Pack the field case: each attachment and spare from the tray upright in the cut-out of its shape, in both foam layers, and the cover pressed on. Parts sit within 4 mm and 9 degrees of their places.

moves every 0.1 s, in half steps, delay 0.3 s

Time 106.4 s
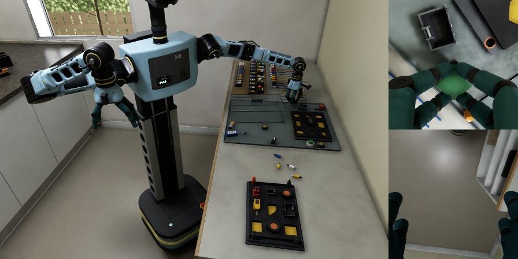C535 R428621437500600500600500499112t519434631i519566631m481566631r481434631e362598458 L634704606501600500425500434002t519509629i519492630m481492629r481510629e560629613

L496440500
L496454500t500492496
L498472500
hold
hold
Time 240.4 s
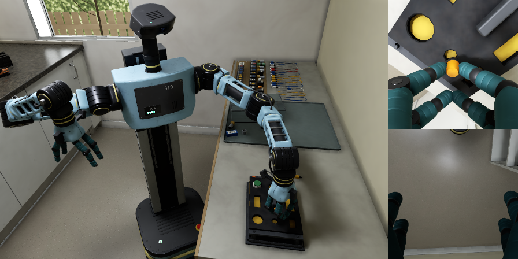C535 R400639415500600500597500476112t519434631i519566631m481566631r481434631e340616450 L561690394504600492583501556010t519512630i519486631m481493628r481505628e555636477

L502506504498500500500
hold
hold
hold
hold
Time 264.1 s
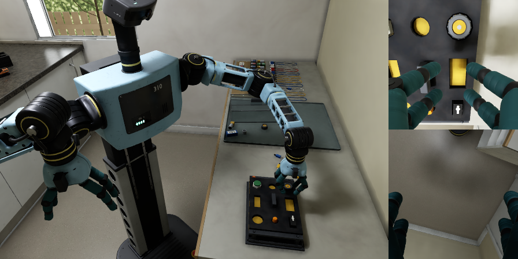C535 R433613346500600500599500515112t519434631i519566631m481566631r481434631e365591356 L575688423500600499599500483028t519522631i519478631m481479631r481521631e558620497

L506506627
L506504625
L504502623
L504500621
L502500620
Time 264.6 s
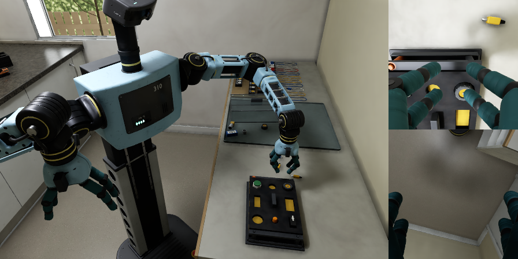C535 R433613346500600500599500515112t519434631i519566631m481566631r481434631e365591356 L577689451500600499598500482028t519522631i519478631m481479631r481521631e553612520

L506502621
L506504623
L508504623
L508502625e451458541
L508504627
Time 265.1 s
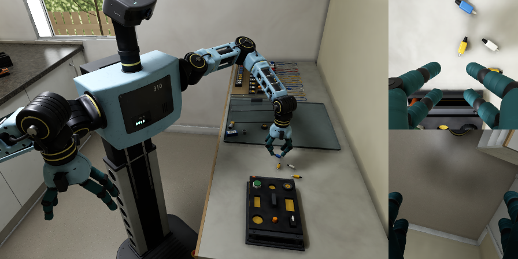C535 R433613346500600500599500515112t519434631i519566631m481566631r481434631e365591355 L578690477500600499598500482028t519522631i519478631m481479631r481521631e543601537

L508504627500502498500
L508504627
L508502627
L504502625502500500500
L504502625e471490516
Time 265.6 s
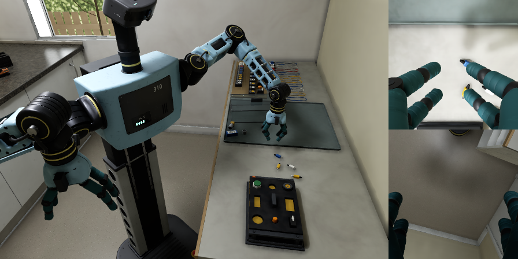C535 R433613346500600500599500515112t519434631i519566631m481566631r481434631e365591355 L580691504499600499598500482028t519522631i519478631m481479631r481521631e533591545

L504504625
L506504623
L504506617
L505512607
L503528582
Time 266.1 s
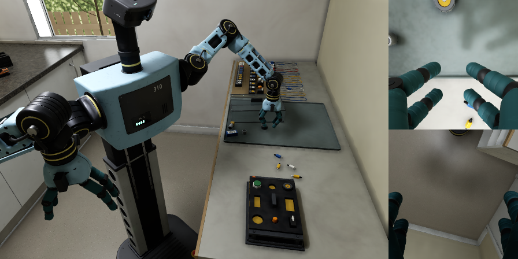C535 R433613346500600500599500515112t519434631i519566631m481566631r481434631e365591355 L582692532500600499598500482028t519522631i519478631m481479631r481521631e526587549

L502546554
L500552528
L501548512
L498536504
L498524500
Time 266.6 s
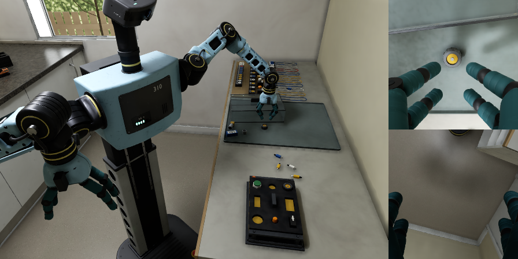C535 R433613346500600500599500515112t519434631i519566631m481566631r481434631e365591355 L583697553499600499598500482028t519522631i519478631m481479631r481521631e526591550

L498512500
hold
hold
hold
hold
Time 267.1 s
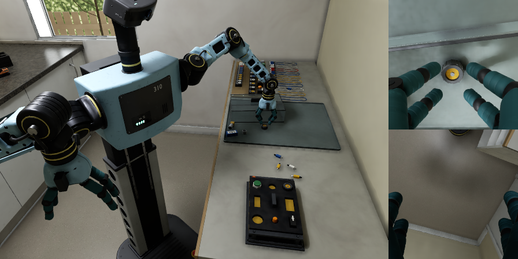C535 R434613346500600500599500515112t519434631i519566631m481566631r481434631e365591355 L583704554500600499598500481028t519522631i519478631m481479631r481521631e530595548

hold
L496498498
L496498496
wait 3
L498506500
L496512500
